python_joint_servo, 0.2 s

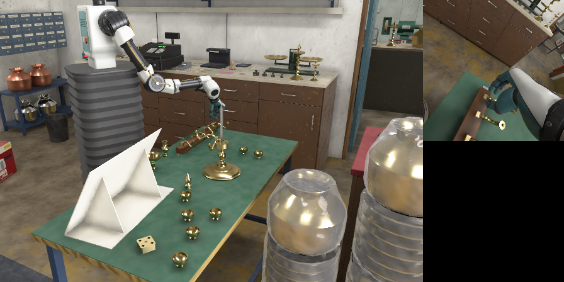R joints 21 11 69 37 -67 -37, 514 -247 91, -12 9 -99, 86 51 -5, 20, tips 16 28 125, 21 63 125, 4 63 125, -9 38 59, -21 38 54. Torso joints 461. Base. Camera -568 -1946 740, 50 79 -37, 84 -53 -1
arm.servo_j([0.367, 0.199, 1.213, 0.640, -1.174, -0.644])
arm.gripper.move(0.020)
arm.move_thumb(0.016, 0.028, 0.125)
arm.move_index(0.021, 0.063, 0.125)
arm.move_middle(0.004, 0.063, 0.125)
arm.move_ring(-0.009, 0.038, 0.059)
arm.move_little(-0.021, 0.038, 0.054)
torso.move(0.461)
base.move(0.000, 0.000, 0.000)

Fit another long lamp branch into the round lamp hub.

arm.servo_j([0.378, 0.197, 1.167, 0.651, -1.155, -0.663])
arm.gripper.move(0.019)
arm.move_ring(-0.010, 0.038, 0.059)
arm.move_little(-0.021, 0.038, 0.055)
